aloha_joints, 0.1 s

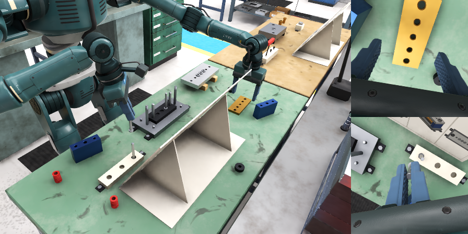R joints 60 43 -63 122 -115 91 28, 420 -119 169, 23 19 -95, 66 -75 1, 7. L joints 55 36 -46 58 -125 92 -77, 568 360 58, 0 0 -100, -100 -3 0, 76. Torso joints 480. Base. Camera 858 -526 644, -44 64 -63, 80 60 5
[0.957, 0.628, -0.803, 1.018, -2.178, 1.601, -1.351, 0.69, 1.047, 0.751, -1.101, 2.122, -2.004, 1.580, 0.497, 0.06, 0.480, 0.000, 0.000, 0.000]

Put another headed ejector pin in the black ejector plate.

[0.957, 0.628, -0.803, 1.018, -2.178, 1.601, -1.352, 0.69, 1.098, 0.602, -1.140, 2.093, -1.983, 1.624, 0.450, 0.00, 0.480, 0.000, 0.000, 0.000]
